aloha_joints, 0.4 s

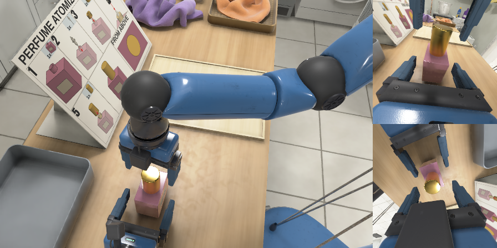R joints -33 37 68 0 -105 -52, 555 92 122, 0 0 -100, 100 -10 0, 85. L joints 16 27 41 72 -97 66, 550 133 49, 5 -97 -24, -100 -5 0, 89. Torso joints 758. Base. Camera 423 382 703, 13 -58 -80, -96 -29 5
[0.282, 0.472, 0.717, 1.255, -1.690, 1.143, 0.95, -0.575, 0.650, 1.193, 0.000, -1.840, -0.900, 0.90, 0.758, 0.000, 0.000, 0.000]

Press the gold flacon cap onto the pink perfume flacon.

[0.346, 0.465, 0.796, 1.241, -1.770, 1.195, 0.99, -0.501, 0.594, 1.327, 0.000, -1.920, -0.974, 1.00, 0.758, 0.000, 0.000, 0.000]
